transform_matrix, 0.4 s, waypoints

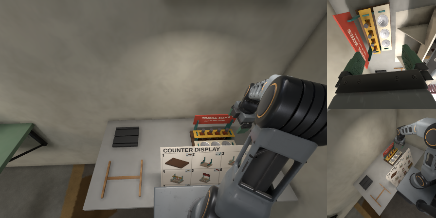R 431 -207 1070, 5 1 -100, -100 -2 -5, 94. Base. Camera 19 164 1620, 68 -2 -73, -3 -100 0
matrix: 0.023 -0.998 0.054 0.431 -1.000 -0.023 0.006 -0.207 -0.005 -0.054 -0.999 1.070; gripper: 0.094
base: 0.000 0.000 0.000

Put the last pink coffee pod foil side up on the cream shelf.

matrix: 0.022 -0.998 0.051 0.431 -1.000 -0.022 0.004 -0.216 -0.003 -0.051 -0.999 1.084
